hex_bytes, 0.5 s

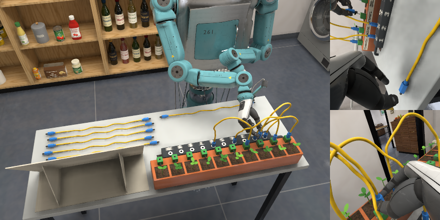R 353 854 685, 56 55 -62, -75 0 -66, 2, tips 13 35 124, 16 58 125, 6 45 63. L 402 938 976, 57 82 7, -17 3 98, 15, tips 15 -26 124, 15 -67 126, 6 -44 74. Base. Camera 987, -1 72 69, 100 1 0

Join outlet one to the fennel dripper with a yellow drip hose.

81A7F4888800800800FEB800800800800800800800800800800800800800800800D8A800800800800800800800800800800800800
